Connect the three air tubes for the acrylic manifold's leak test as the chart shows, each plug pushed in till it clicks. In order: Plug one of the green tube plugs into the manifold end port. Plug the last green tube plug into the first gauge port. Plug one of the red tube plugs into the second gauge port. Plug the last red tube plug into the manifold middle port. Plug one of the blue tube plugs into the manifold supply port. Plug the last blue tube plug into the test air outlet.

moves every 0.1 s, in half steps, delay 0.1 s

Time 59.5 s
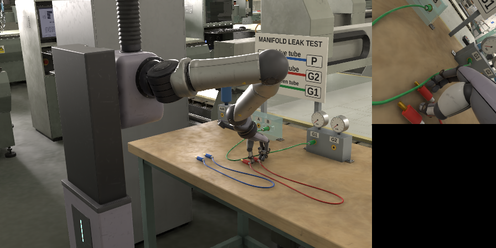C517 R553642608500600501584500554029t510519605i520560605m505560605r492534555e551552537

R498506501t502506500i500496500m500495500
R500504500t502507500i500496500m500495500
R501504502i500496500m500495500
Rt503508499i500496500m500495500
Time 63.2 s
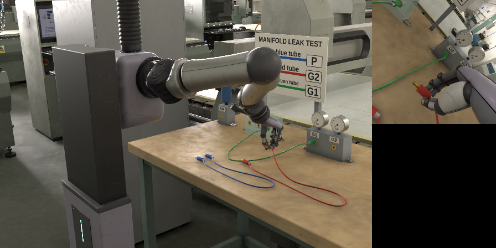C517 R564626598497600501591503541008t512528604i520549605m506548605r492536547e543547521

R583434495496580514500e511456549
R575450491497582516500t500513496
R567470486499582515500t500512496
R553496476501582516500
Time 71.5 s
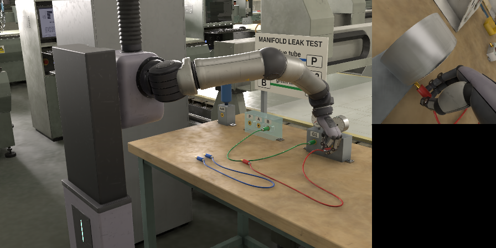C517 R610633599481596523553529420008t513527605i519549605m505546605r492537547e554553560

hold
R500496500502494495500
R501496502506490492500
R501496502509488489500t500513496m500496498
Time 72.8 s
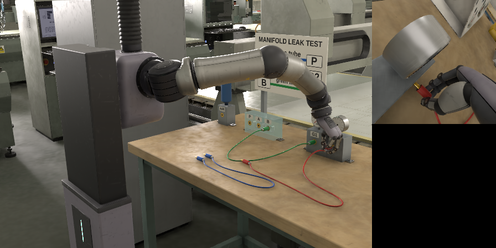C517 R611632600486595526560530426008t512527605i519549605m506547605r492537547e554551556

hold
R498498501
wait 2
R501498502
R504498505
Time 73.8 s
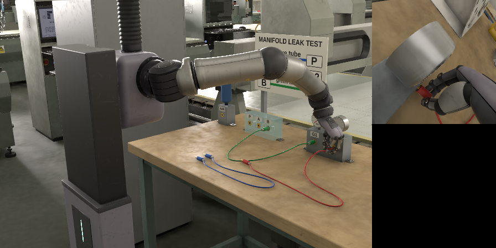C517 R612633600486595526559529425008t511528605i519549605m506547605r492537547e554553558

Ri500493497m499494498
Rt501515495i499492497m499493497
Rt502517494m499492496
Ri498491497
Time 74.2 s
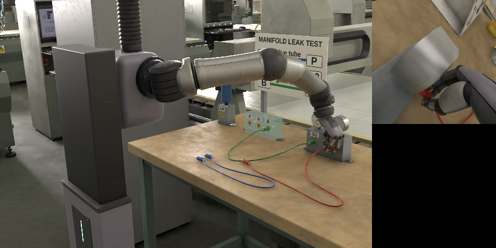C517 R612633601485595526556530423008t511528605i520549605m505547605r492537547e554554560

Ri499491496
Rt503517494
R500498506t504525489i498487494m500488494
R501498508t505529486i497485494m500487493
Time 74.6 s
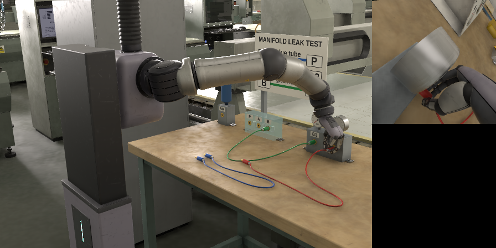C517 R612633601486595526556530423008t511528604i520549605m504547605r492537547e554554560

R503498509t505530485i497485493m499486492
R506496513i497484493m498485492
R510496516499500498500
R513496519
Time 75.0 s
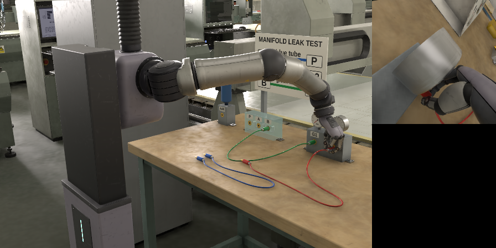C517 R613633601485595526556530422007t512529604i521548605m507547605r492537547e554554561

R513496519
R515494518
R515494518
R510494516
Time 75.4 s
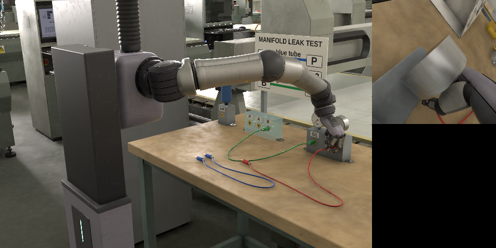C517 R614633602485596525555529422007t511529604i521548605m506547605r492537547e554556564

R508492516t505531485i497486494
R508492518
R505496515
R501500508
R499502503
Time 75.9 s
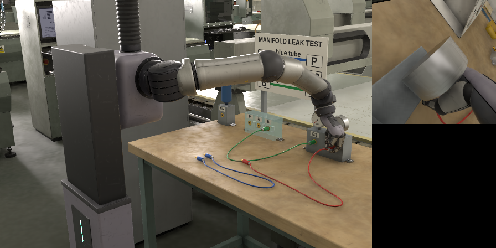C517 R614632603485596525555529422007t511529604i521549605m506548605r492537547e554556564

R493500498
R492500496
hold
hold
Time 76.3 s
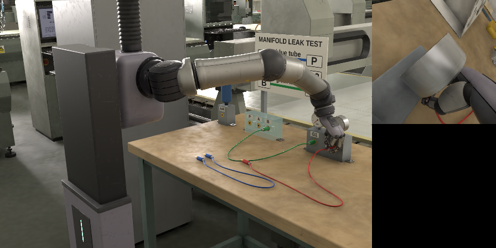C517 R614633602486596526556529422007t513529604i522549605m507547605r492537547e554554562

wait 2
Rt501516494i497492497m498492496
Rt499500500i499500500m500499500
Rt500499500i500501500m500501500
Rt500498500i501503500m501503500
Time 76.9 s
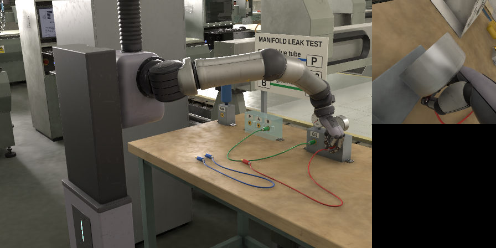C517 R614633602486596526556529422008t513528605i521550605m506548605r492537547e554554562

Rt500497500i501504500m500504500
R497498499t500493500i500508500m500509500r500499502
Rt500491500i499509500m499511500r500499504
Rt500493500r500499504
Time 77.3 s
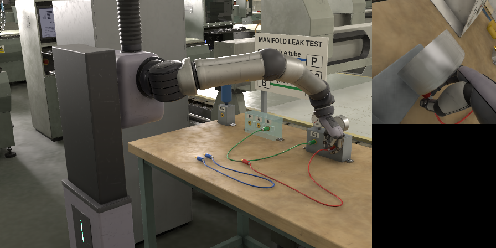C517 R613633602486596526556529422017t513524605i522554605m507552605r492536547e554554561

Rt500497500i499503500r500499505
Ri499501500r500499504
Rr500499504
hold
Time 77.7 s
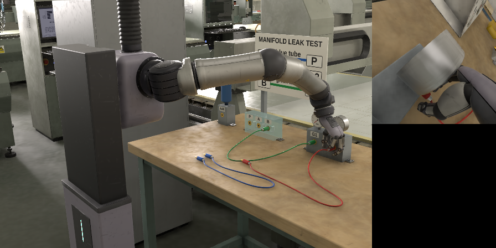C517 R613633602486596526556529422031t513518605i521561605m506561605r492535553e554554561

R496486499
R490466497
R477448489
R462440475
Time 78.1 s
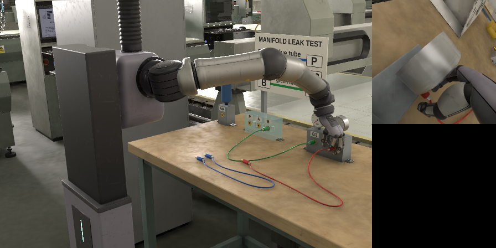C517 R613631602486596526556529422031t513518605i520561605m506561605r492534555e554553561

R441444459
R422450446
R417460444
R427468449
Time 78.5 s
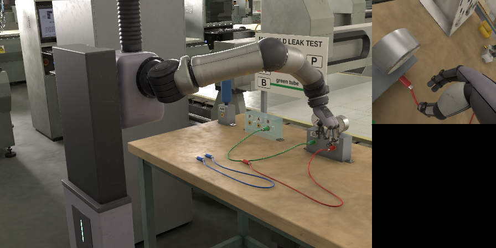C517 R605622596487596526556529422031t513518605i520561605m506561605r492534555e552545549

R449478462
R471488478
hold
hold
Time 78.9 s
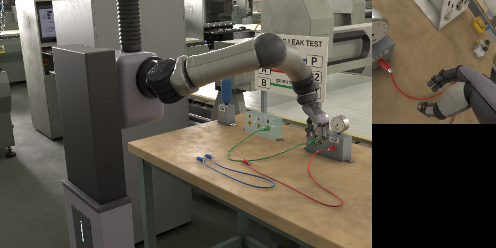C517 R595618589487596526556529422031t513518605i520561605m506561605r492534555e549541537

hold
B499500500
B492499499
B482498497
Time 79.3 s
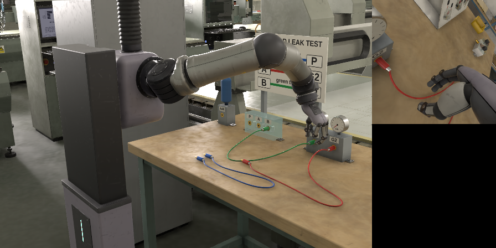C517 R595618588486596526556529422031t513518605i520561605m506561605r492534555e548541536

B476498496
R492494496 B482499497
B493504499
B501514500
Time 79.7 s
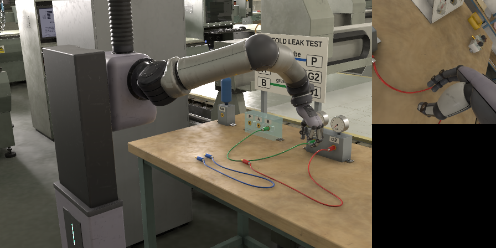C517 R589617581487596526555529422031t513518605i520561605m506561605r492534555e542541530

B503528500
B504541500
B504552500
B503559500
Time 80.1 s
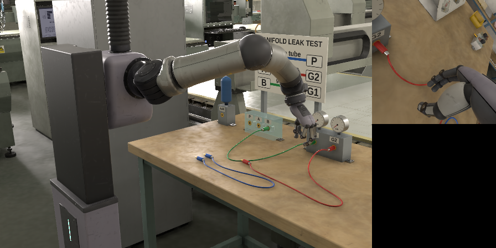C517 R584618591486596526555529422031t513518605i520561605m506561605r492534555e537541540

B503563499
B504562499
B504558500
B503551500
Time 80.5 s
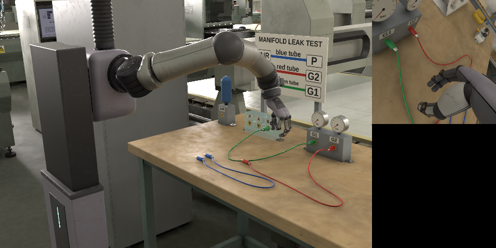C517 R570618612486596526555529422031t513518605i520561605m506561605r492534555e523541561

B502541500
B502529500
B501514500
hold
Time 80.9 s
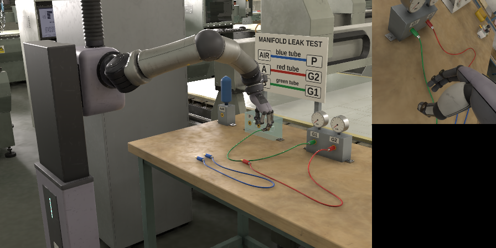C517 R560618628487596526555529422031t513518605i520561605m506561605r492534555e513541576

hold
hold
hold
R495496504500500500500
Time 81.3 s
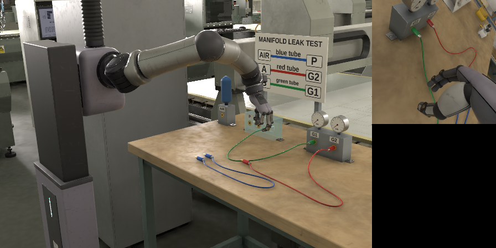C517 R560618627486596526555529422031t513518605i520561605m506561605r492534555e512541576

hold
hold
R498498501
hold
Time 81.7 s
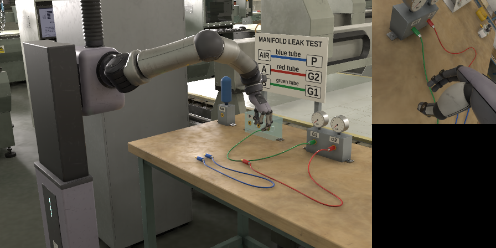C517 R560618628486596526555529422031t513518605i520561605m506561605r492534555e512541576

hold
hold
hold
R484502478497486499500
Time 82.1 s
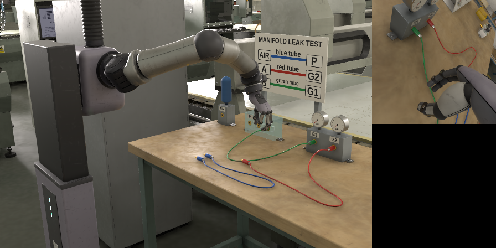C517 R559618628486596526555529422031t513518605i520561605m506561605r492534555e512541576

R467506454496472495500
R447510425494452494500
R436510412492438490500
R437510416492428490500
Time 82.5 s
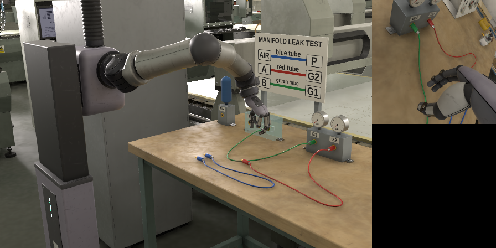C517 R554619619484597521569526432031t513518605i520561605m506561605r492534555e509543568

R444510428494426487500
R458510445495424487500e404676391
R471512453495422485500
R487508456494422483500
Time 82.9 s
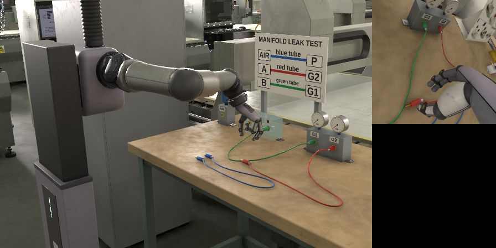C517 R546621607485598512593518467031t513518605i520561605m506561605r492534555e496563545

R498506463494420483500
R505504471496420482500
R511506477496420482500
R513508483499422484500
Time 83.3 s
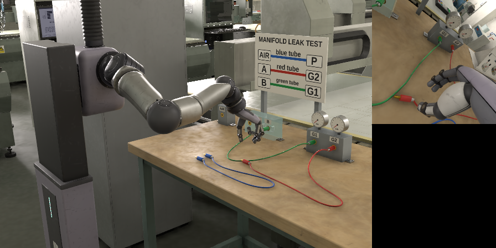C517 R545622601491600503599509512031t513518605i520561605m506561605r492534555e481582537

R513510487499424484500e463520491
R507522496500442487500e475516496
R497538503499462492500e482514498
R494538508
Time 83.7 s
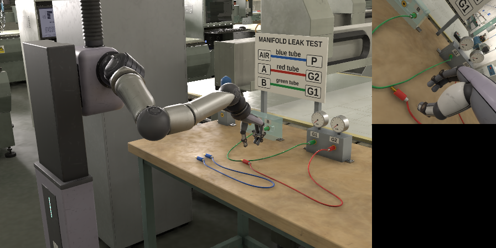C517 R547625598499600501587501550031t513518605i520561605m506561605r492534555e474586535

R494526506499492498500
hold
R499502503
hold
